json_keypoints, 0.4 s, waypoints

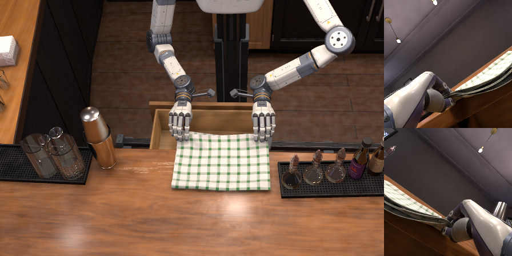R 624 -150 1078, 83 0 -56, 56 0 83, 0, tips 15 35 125, 21 52 126, 2 50 127, -13 48 123, -27 48 110. L 623 108 1077, 83 1 -56, -56 0 -83, 0, tips 16 -37 126, 23 -52 126, 4 -51 126, -13 -48 122, -27 -49 109. Base. Camera 1639 40 2453, -61 -10 -79, -7 100 -7
{"right": {"points": [524.7, -151.0, 1145.0, 618.4, -150.5, 1069.3, 629.7, -150.4, 1086.1], "thumb": [15.1, 35.4, 125.3], "index": [21.3, 51.8, 126.1], "middle": [1.6, 49.5, 126.8], "ring": [-13.0, 47.6, 122.5], "little": [-27.2, 48.5, 109.5]}, "left": {"points": [523.2, 106.9, 1144.5, 617.1, 107.7, 1069.2, 628.3, 107.7, 1085.8], "thumb": [16.2, -36.7, 125.9], "index": [22.6, -52.2, 126.3], "middle": [3.6, -51.1, 126.1], "ring": [-13.0, -47.5, 121.9], "little": [-27.1, -49.0, 109.2]}, "base": [0.0, 0.0, 0.000]}

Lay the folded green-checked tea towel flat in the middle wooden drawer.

{"right": {"points": [422.7, -195.5, 1218.0, 511.9, -195.3, 1137.1, 524.1, -195.2, 1152.9], "thumb": [18.9, 70.6, 108.9], "index": [19.0, 31.5, 117.0], "middle": [4.7, 37.9, 120.6], "ring": [-12.7, 46.6, 122.1], "little": [-27.1, 48.4, 109.5]}, "left": {"points": [421.7, 61.4, 1217.4, 510.8, 62.1, 1136.3, 523.0, 62.0, 1152.2], "thumb": [19.4, -74.2, 108.0], "index": [18.4, -30.6, 116.3], "middle": [4.7, -40.7, 120.2], "ring": [-12.9, -47.0, 121.7], "little": [-27.2, -48.9, 109.1]}, "base": [0.0, -0.1, 0.000]}
